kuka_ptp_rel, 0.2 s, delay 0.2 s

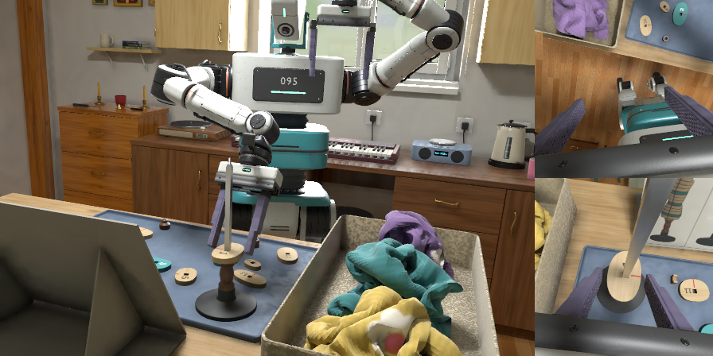R joints 93 15 -106 70 -118 71 -92, 679 -133 133, 53 -22 -82, -38 -92 -1, 68. L joints 126 31 -69 105 -46 115 -89, 281 120 455, 0 0 -100, 0 -100 0, 128. Torso joints 401. Base. Camera 1606 -98 514, -97 3 -25, 2 100 4

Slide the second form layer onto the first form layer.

R: PTP_REL {A1 2.24, A2 0.06, A3 -2.19, A4 3.13, A5 1.55, A6 0.19, A7 2.77}
L: PTP_REL {A1 0.15, A2 -0.08, A3 0.03, A4 -0.32, A5 0.09, A6 0.19, A7 -0.10}
SET_torso({t1 -1.7})
